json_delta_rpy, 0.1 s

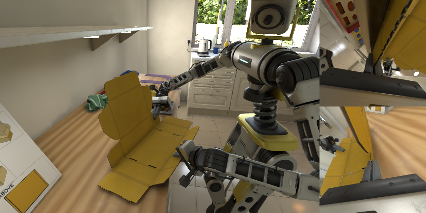R 458 -104 60, 29 84 -46, 86 -44 -25, 2. L 365 161 32, 40 -75 -52, 55 -26 79, 3. Base. Camera 448 740 487, -2 -92 -40, -100 1 2

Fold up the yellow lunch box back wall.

{"right": {"position": {"x": -2.7, "y": 0.3, "z": -1.8}, "rotation": {"roll": -1.0, "pitch": -3.2, "yaw": 0.2}, "grip": 0.00}, "left": {"position": {"x": 1.1, "y": -0.2, "z": -1.2}, "rotation": {"roll": 0.9, "pitch": 1.4, "yaw": 0.5}, "grip": 0.00}}
